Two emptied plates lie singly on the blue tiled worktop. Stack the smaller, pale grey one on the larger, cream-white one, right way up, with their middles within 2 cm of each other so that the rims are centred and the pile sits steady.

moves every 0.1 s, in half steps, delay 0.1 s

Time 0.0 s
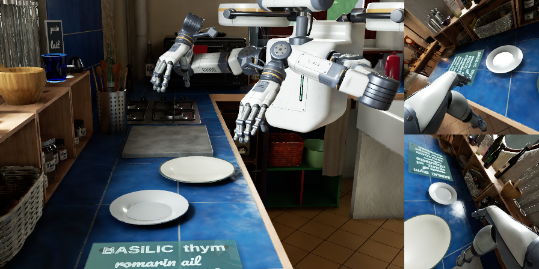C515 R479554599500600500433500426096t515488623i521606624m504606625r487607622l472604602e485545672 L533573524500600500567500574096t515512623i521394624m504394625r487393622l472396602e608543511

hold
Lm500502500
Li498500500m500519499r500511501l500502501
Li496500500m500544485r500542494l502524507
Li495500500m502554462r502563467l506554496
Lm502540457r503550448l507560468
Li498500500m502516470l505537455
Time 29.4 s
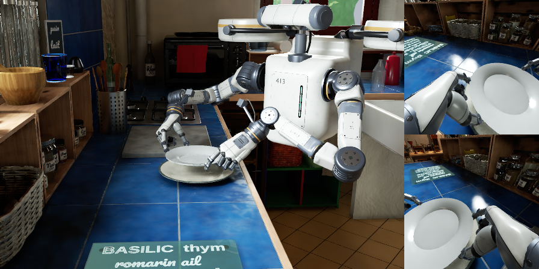C515 R480612606539582458423503436048t515499625i521590626m506534576r491533567l480534560e519580697 L514612570461582541570497572044t516496623i523408624m506465576r491467567l480466560e602598530

R506502499 L498500508
R506504499 L499502507
R505506497 L498506505
R505508497 L497508506
R505510497 L497510506
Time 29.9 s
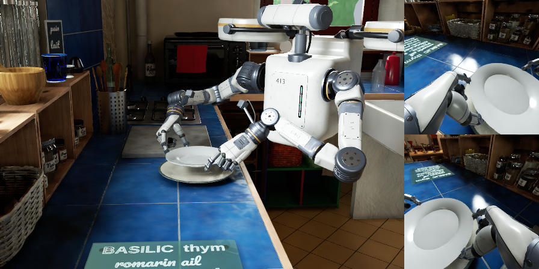C515 R480614607539582458423503436048t515499625i521590626m506534576r491533567l480534560e520580697 L514614570461582542570497572045t518497624i523409625m506465576r491467567l480466560e602598531

R505510497 L498510505
R505510497 L498510505
R505510497 L498510505
R504510498 L498510505
R504510498 L498510508
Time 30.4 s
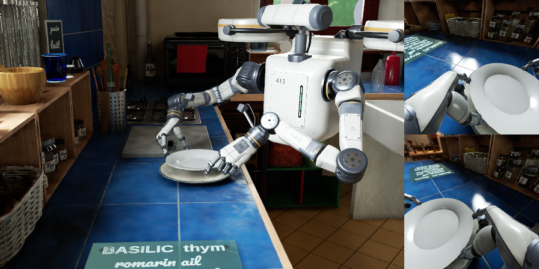C515 R480617607539582458423503436048t516499625i522590626m506534576r491533567l480534560e520581697 L515617570461582542570496571045t518497624i524409625m506465576r491467567l480466560e604599531

R505510497 L497508506
R505508497 L498506505
R504508495 L498506505
R503506496 L498506505
R504504498 L497504506
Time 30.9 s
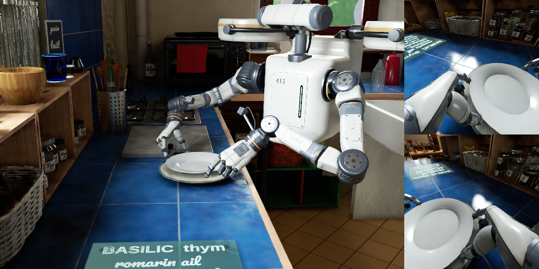C515 R480619607539582458423503436048t516499625i522590626m506534576r491533567l480534560e521581697 L515619570461582542570497572045t518497624i524409625m506465576r491467567l480466560e605600532

R505504497 L497502506
L498502505
R504502495
R505502497t498504499i499501499 L498502505
R505504497t498510497i498502498
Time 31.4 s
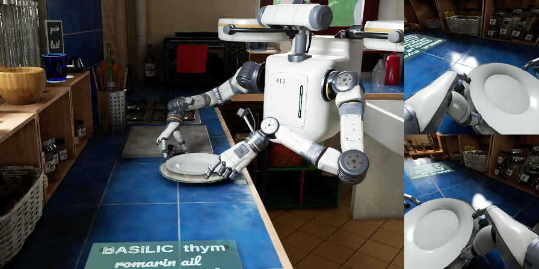C515 R480620607539582458424503436048t516499625i522590626m506534576r491533567l480534560e521581696 L515620570461582542570497572045t518497624i524409625m506465576r491467567l480466560e605600532

R504504498500500500500t498515497i498502498 L497502506
R498500501t498516497 L500500500500500500500
Rt499507499i501500500 Lt494500501i496500500
Rt500494502i502497502 Lt488499501i494500500
R500500500 Lt484499500i492500500
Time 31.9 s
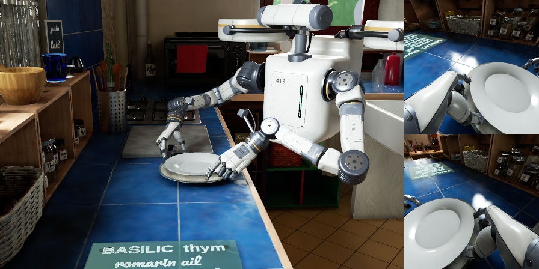C515 R480620607539582458424503436037t514512622i520593624m506534576r491533567l480534560e521581697 L515620571461582542570497571045t517497625i520409625m506465576r491467567l480466560e606600532

Rt502482502i501497502 Lt484499499
Rt503480499i501497501 L503504496t485499498i498500501
R500500500t502479497i501497501 Lt488500498i504500501
Rt501490498i501498500 L504506495t492501498i509500501
R501498502t498507501i500499499 L504506495t496499498i508501500
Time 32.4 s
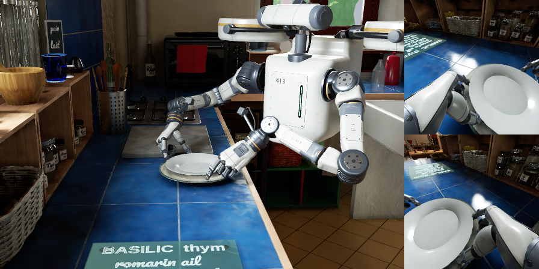C515 R480620607539582458423503436060t517487623i521589626m506534576r491533567l480534560e521581696 L514619571461582542570496572044t512496625i518409626m506465576r491467567l480466560e605600532

R501498502t498514502i500503498 L504506495t501498499i509501499
R500498500t498518501i499504497 Lt505498499i505498498
Rt499520499i500504498 Lt505500500i500498498
Rt499524497i499501500 Lt504504500i493500498
Rt500522496i500498502 Lt504504501i491504500
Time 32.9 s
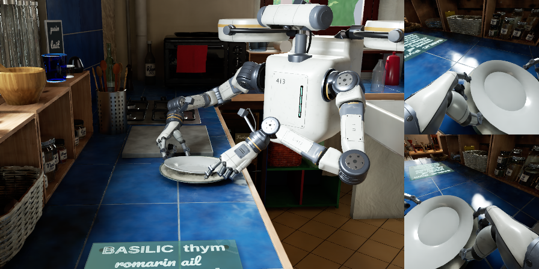C515 R480619607539582458424504436044t514505623i521595623m506534576r491533567l480534560e521581697 L515620570461582542569496572045t517496623i525407624m506465576r491467567l480466560e606600532

R500500500500500500500t502512499i501492503 L500500500500500500500t504502501i491507502
R501500502t504495504i502492503 L501500497t504498501i493508502
R501500502t508491505i502490503 L503502496t504496501i496508502
R501500502t510488504i501488502 Lt504493501i500506502
Rt510479499i501491500 L504506498t504491501i503502501
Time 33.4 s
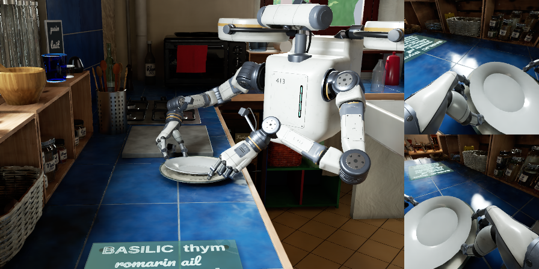C515 R479619608539582458424504436036t516510625i522588627m506534576r491533567l480534560e521581697 L515619570461582542570498571045t515499624i517413626m506465576r491467567l480466560e606600532

Rt506473495i500501499 Lt505491501i507498500
Rt502482495i500508497 Li508494498
Rt492496498i500508497 Lt504493500i508493497
Rt487504500i500508497 Lt503497500i504492497
R500500500t488504500i501508498 L500500500500500500500t501503499i498494497
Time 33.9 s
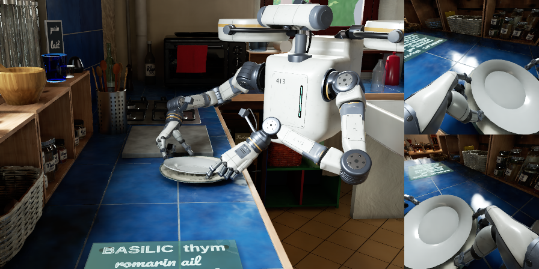C515 R479619608539582458423504436061t518487622i520591624m506534576r491533567l480534560e521581697 L516620570462582542570496572040t519491625i527407625m506465576r491467567l480466560e607600532

Ri502505500 Lt500509499i492498499
Ri502498502 Lt499510499i491505502
Rt495501500i502492504 Lt496505500i491508503
Ri501492503 Lt496500500i493508502
Rt494501499i500489502 Lt497497500i496511502
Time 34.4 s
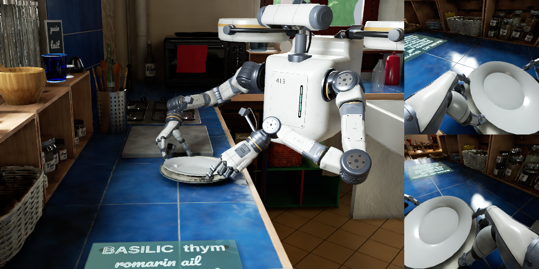C515 R479619608540582458423504436059t512489623i522592626m506534576r491533567l480534560e521581697 L515619570461582542570497571049t516500624i517406625m506465576r491467567l480466560e607600531

Rt494502499i500489500 Li500513502
Rt493502499i499493499 Lt500496500i504514501
Rt494502500i499502498 Lt501494501i507509500
Rt493502500i499509497 Lt501492501i508499499
R500500500i500512498 L500502500t499492501i508493497
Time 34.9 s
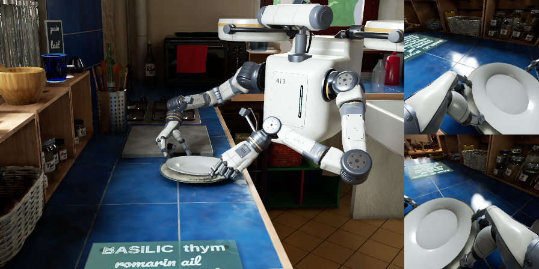C515 R479619608540582458423505436056t508489622i520585625m506534576r491533567l480534560e521581697 L516620569461582542570496571041t517497624i522418627m506465576r491467567l480466560e607600531

R498500501t497502500i502515498 L500500500t496494501i503491498
R498500501t502501500i504511499 L500498500t494499500i498488497
Rt507500500i505503501 Lt492504499i492486498
Rt510499500i503492503 Lt491508498i491491499
Rt510499500i502490503 Li491503501
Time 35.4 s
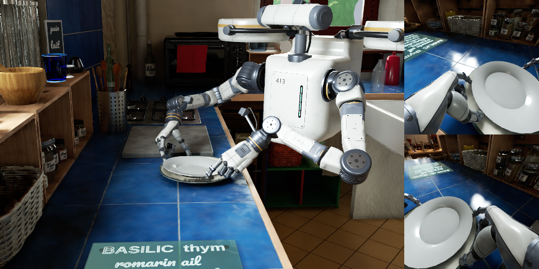C515 R479619608540582458423504436063t512489622i523601624m506534576r491533567l480534560e521581697 L516619569461582542570496572045t515493625i521400623m506465576r491467567l480466560e607600531

Rt502500500 Lt495506498i499508502
Rt493501500i501496501 Lt499503499i503513503
Rt489501500i501496501 L500500500500500500500t502502499
Rt492501500i501496501 Lt504502500
Rt496501500
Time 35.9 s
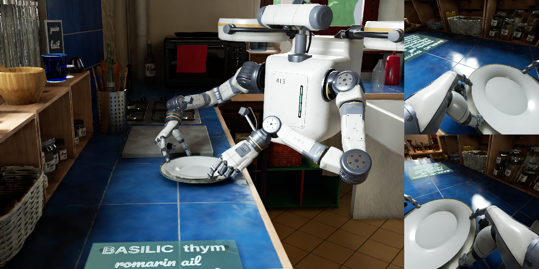C515 R479619608539582458423504436058t510489622i525591627m506534576r491533567l480534560e521581697 L516619569461582542569496572046t513499623i519411626m506465576r491467567l480466560e607600531

Rt499501500 Lt502501500
Rt502500500 Lt500499501
Rt504499500 Lt499498501
R500500500t506499500 L499498503t499497501
R499498503t499500500 L500496500t499495500
R497496504t494501499 L502494499t499494500
R496494505t493501499 L504494495
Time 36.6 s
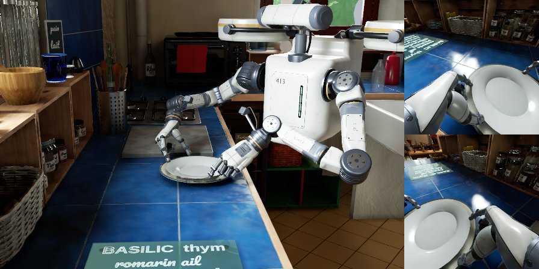C515 R479618609539582458423504436058t512489622i525589627m506534576r491533567l480534560e521581697 L516618569461582542569496572043t515496624i520412626m506465576r491467567l480466560e607599531

R494492506 L506492494t500501500i500501500
R495490507 L506490494
R493486508 L507486492t501503500
R491482509 L509482488
R490476510 L511476487
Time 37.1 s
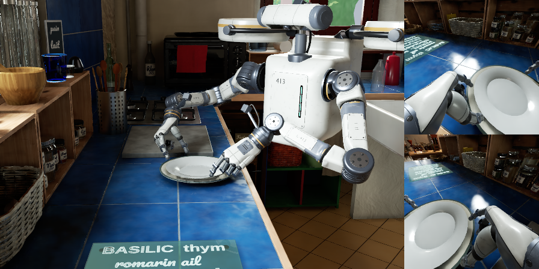C515 R477616610539582458424504436057t506490621i525588627m506534576r491533567l480534560e521581697 L517616568461582542570497572042t515496624i520413626m506465576r491467567l480466560e608598530

R489472513 L511472487t500501500
R490466515 L511466487
R489460513 L513460486
R490456510 L511454487
R489454508 L509454488
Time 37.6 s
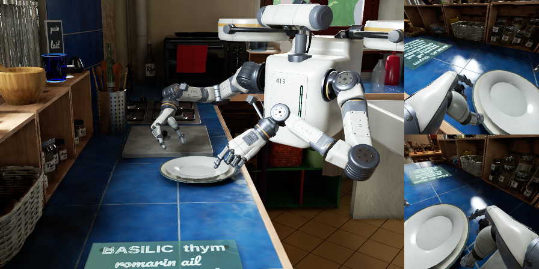C515 R474607614539582458424504436057t506490621i525588627m506534576r491533567l480534560e520579697 L521607564461582542570497572043t515497624i520413626m506465576r491467567l480466560e609594526

R490458507 L506458490e491474482
R493464508 L505464493
R494472506 L504472495
R496480505 L503482496
R499490503 L499490498
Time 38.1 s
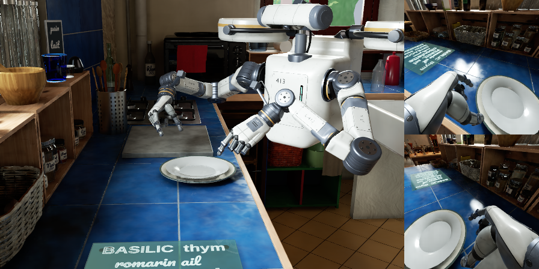C515 R472597616539582458423504436057t506490621i525588627m506534576r491533567l480534560e517577697 L523596562461582542570497572043t515497624i520413626m506465576r491467567l480466560e607588522

L500498500
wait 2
L500500500
Lt500501500i500499500m500500502
Lt500505500i500493500m499497515r500501506l501500502
Lt500510500i501488500m499474539r499492532l501500519
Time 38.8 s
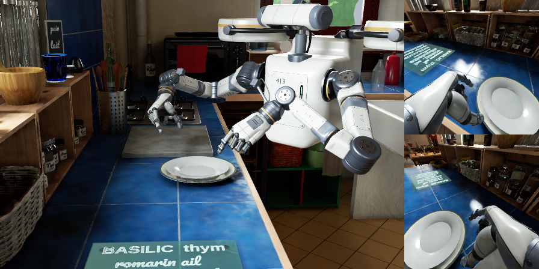C515 R472595616539582458424504436057t506490621i525588627m506534576r491533567l480534560e517577697 L523595561461582542570497572044t515498624i520412626m506466578r491467567l480466560e606588522

Lt500513499i501488499m498443545r496458553l497480543
Li501489498m499437530r496433544l491445543
Lt500505499m499462509r497443520l490433520
Lm500479499r501470501l495457500
Lr501485498l500484495
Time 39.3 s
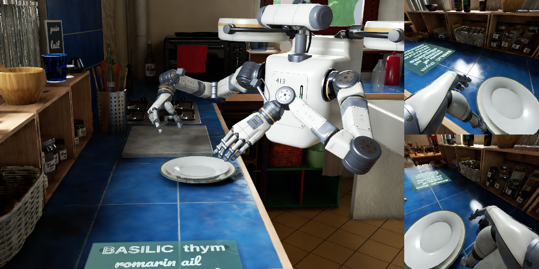C515 R472595616539582458424504436057t506490621i525588627m506534576r491533567l480534560e517577697 L523595561461582542570497572096t515512623i521394624m504402626r487404623l472407608e606588522

Ll501492496
Ri500501500m500500502 Ll500494497
Rt502500501i499506500m499505516r500499506l501500503
Rt506499502i497513499m499527540r499508532l501500519
Rt508498502i496515497m498557545r496542553l496519542
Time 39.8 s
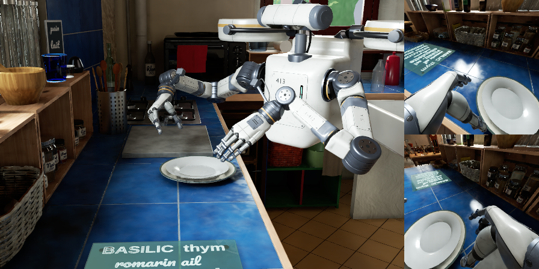C515 R472595616539582458424504436060t507489622i525593627m505537587r491532572l481533562e517577697 L523595561461582542570497572096t515512623i521394624m504394625r488393622l472396602e606588522

Rt507499501m499562529r496566545l491556542
Rm499543508r497557520l490562522
Rm500520499r501530501l496548499
Rr501515497l500519495
Rm500503500l501507497
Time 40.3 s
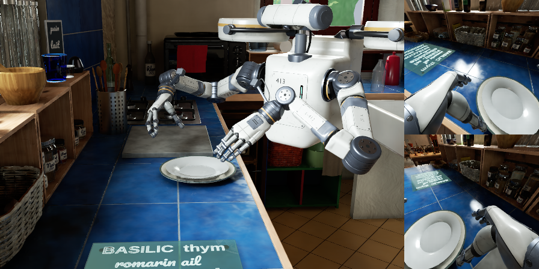C515 R472595616539582458424504436096t515488623i521605624m504604625r487599623l472599605e517577697 L523595561461582542570497572096t515512623i521394624m504394625r488393622l472396602e606588522

Rl500504498
hold
hold
hold
hold
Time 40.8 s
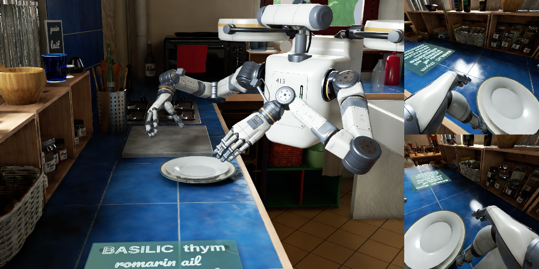C515 R472595616539582458424504436096t515488623i521605624m504606625r487607621l472604602e517577697 L523595561461582542570497572096t515512623i521394624m504394625r488393622l472396602e606588522

hold
hold
hold
hold
hold
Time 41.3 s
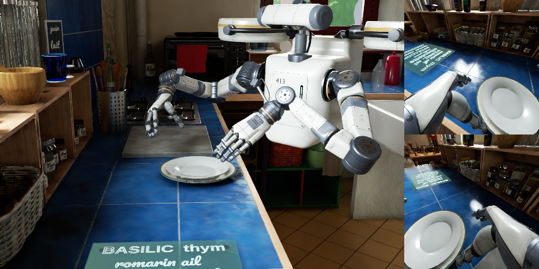C515 R472595616539582458424504436096t515488623i521605624m504606625r487607621l472605602e517577697 L523595561461582542570497572096t515512623i521394624m504394625r488393622l472396602e606588522

done
